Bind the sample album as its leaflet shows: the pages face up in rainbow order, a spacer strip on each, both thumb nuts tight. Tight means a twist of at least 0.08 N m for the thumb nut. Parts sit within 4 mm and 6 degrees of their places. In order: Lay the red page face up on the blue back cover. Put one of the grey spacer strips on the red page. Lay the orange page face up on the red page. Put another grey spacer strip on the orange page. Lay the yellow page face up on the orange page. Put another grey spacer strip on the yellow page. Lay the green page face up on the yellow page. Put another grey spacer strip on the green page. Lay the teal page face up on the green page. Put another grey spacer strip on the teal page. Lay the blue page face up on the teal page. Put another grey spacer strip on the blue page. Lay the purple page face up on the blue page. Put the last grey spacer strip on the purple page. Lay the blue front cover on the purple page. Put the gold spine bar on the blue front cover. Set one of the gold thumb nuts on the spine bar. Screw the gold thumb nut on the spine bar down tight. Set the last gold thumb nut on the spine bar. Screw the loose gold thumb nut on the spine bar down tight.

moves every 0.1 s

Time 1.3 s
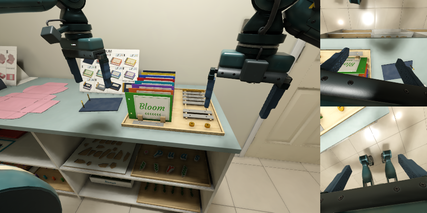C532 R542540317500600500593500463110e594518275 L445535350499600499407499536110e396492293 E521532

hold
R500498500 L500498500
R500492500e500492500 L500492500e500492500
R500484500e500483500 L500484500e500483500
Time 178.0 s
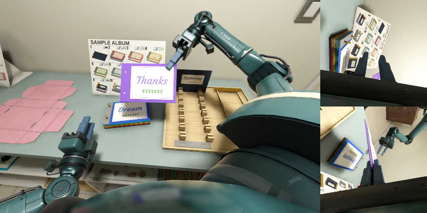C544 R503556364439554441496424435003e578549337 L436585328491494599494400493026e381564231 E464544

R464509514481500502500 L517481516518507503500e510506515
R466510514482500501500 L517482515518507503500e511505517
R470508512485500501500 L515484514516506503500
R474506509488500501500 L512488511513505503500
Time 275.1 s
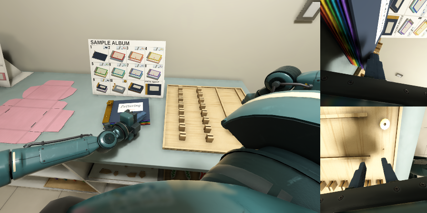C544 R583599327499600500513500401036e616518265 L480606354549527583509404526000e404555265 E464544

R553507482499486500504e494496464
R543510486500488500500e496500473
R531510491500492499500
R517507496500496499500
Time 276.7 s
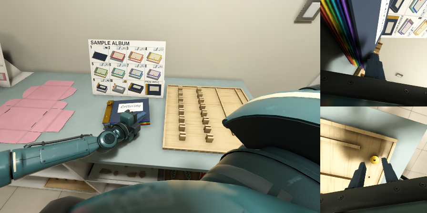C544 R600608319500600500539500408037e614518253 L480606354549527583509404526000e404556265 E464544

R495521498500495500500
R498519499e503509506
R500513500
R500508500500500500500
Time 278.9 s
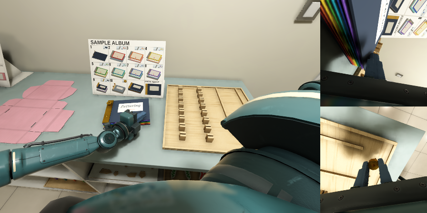C544 R602603320500600500542500409022e614516254 L480606354549527583509404526000e404555265 E464544

hold
R500500500
R498499501500499500500
R489494504500496500500
R477490508500492500500
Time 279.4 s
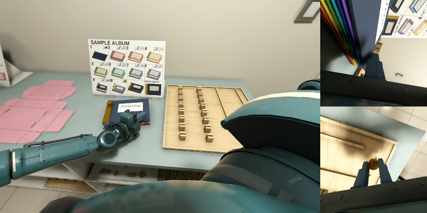C544 R601602321500600500545500410022e614515254 L480606354549527583509404526000e404555265 E464544

R463489512500488500500
R453492515500485500500e505504529
R448496517500484500500e506508538
R447500518500485500500e505510545
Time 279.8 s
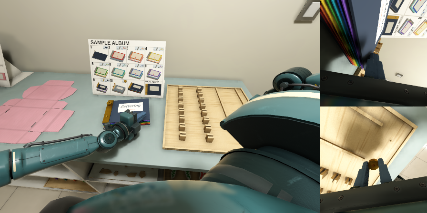C544 R583599327500600500561500421022e615516266 L480606354549527583509404526000e404555265 E464544

R447501517500485501500e501513550
R446500518500485501500e497517555
R447499518500486500500e493518557
R447499518500486500500e488521558
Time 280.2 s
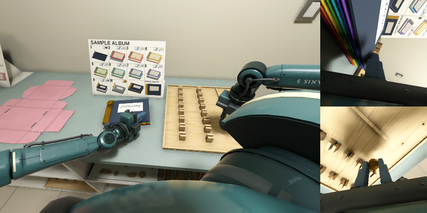C544 R560599335500600500577499436022e615522289 L480606354549527583509404526000e404555265 E464544

R448499518500485500500
R448499519500485501500
R448500519500485501500
R447501518500485500500
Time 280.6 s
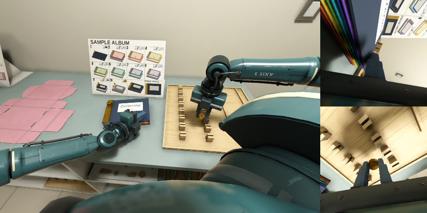C544 R538598343500600499589500454022e605532312 L480605354549527583509404526000e404555265 E464544

R446501518500485500500
R445501518500486500500e456521545
R446500519501486501500
R446500519501485500500
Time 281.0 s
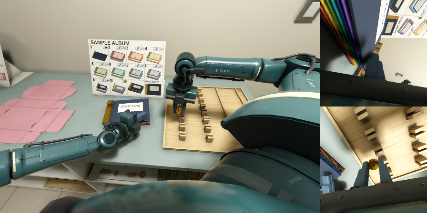C544 R515599351500600499597499474022e587542332 L480606354549527583509404526000e404555265 E464544

R446500518500485500500
R446500517500485500500
R447500516501485501500
R447501516501485501500
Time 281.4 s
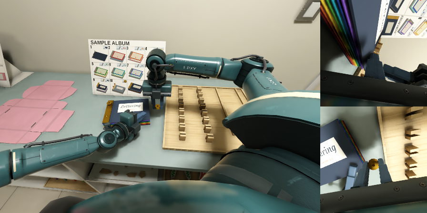C544 R492599358501600499600499496022e565548343 L480606354549527583509404526000e404555265 E464544

R447501516500485501500
R447500515500485500500
R447500511501485500500
R445500505501485501500
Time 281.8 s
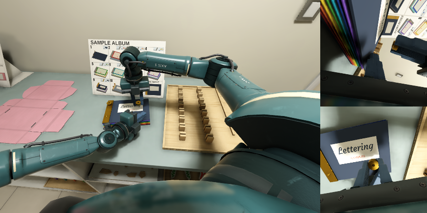C544 R470599364501600499598499518022e542549347 L480606354549527583509404526000e404555265 E464544

R446500495500485501500
R447501487500485501500
R449504482501485500500
R451507481501486500500
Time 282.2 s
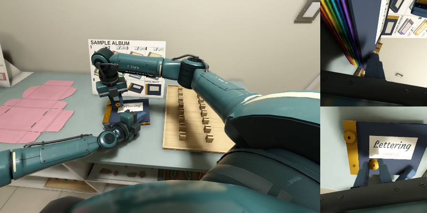C544 R447600360501600499592499539022e520549344 L480606354549527583509404526000e404555265 E464544

R460509484501489501500
R471509488500492501500
R485506494
hold
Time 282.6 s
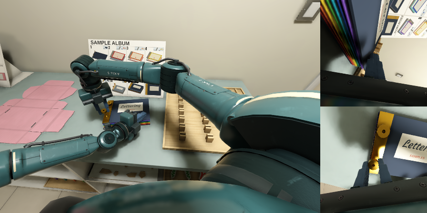C544 R434603354501600500587499550022e508549339 L480606354549527583509404526000e404556265 E464544

hold
hold
hold
R505501493
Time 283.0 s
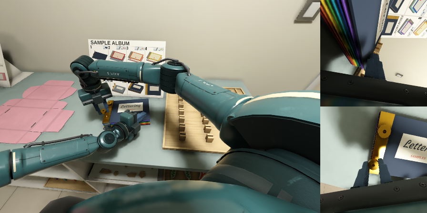C544 R434603354500600500587500550022e508549339 L480606354549527583509404526000e404555265 E464544

R509502488
R508503491500499500500
R503503498
R500503500
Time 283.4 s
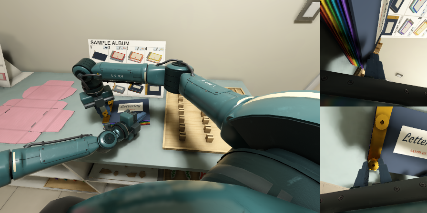C544 R437604351500600500586500550022e511550341 L480606354549527583509404526000e404555265 E464544

R499502500
R499502499
R500501499
R501501499
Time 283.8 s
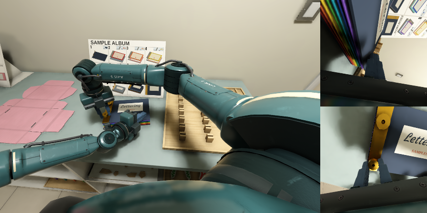C544 R436605351500600500586500550022e511551341 L480606354549527583509404526000e404555265 E464544

R502501500
R502502501
R501502502
R500502502
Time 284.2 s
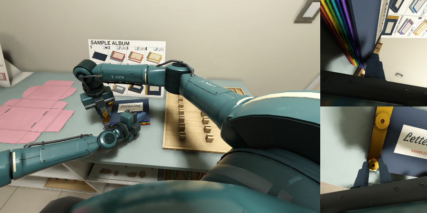C544 R437605351500600500586500551022e512551341 L480606354549527583509404526000e404556265 E464544

R499503501
hold
R499504500
R499505500
R499506500
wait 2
R499501501
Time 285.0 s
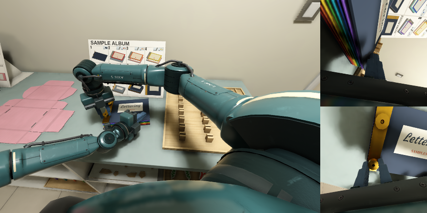C544 R436605351500600500586500550022e511551341 L480606354549527583509404526000e404556265 E464544

R499496502
R496496507
R494497511
R494499510
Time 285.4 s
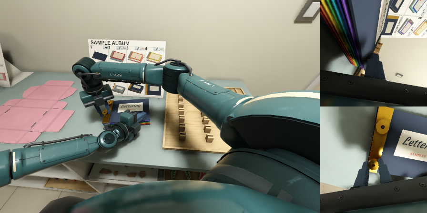C544 R435604354501600500586500550022e509550340 L480606354549527583509404526000e404555265 E464544

R496499507
R498500504
R499500503
hold
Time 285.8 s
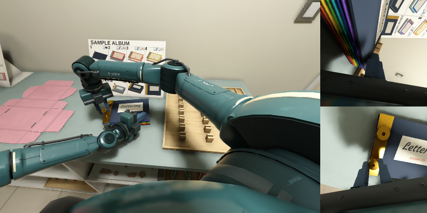C544 R434604356500600500586500550022e508549339 L480606354549527583509404526000e404555265 E464544

hold
hold
R504500492
R508501486
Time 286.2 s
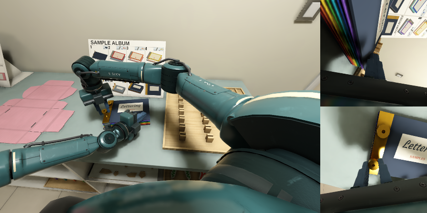C544 R435603354500600500586500551022e509549340 L480606354549527583509404526000e404555265 E464544

R506502489
R502502497
R499502500
hold
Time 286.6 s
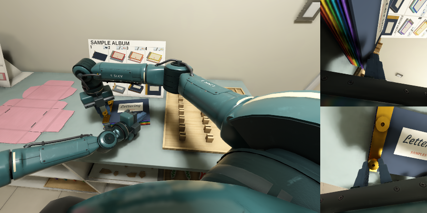C544 R436604352500600500586500550022e511550341 L480606354549527583509404526000e404555265 E464544

hold
R500501499
R501501499
R501501501
R501501502
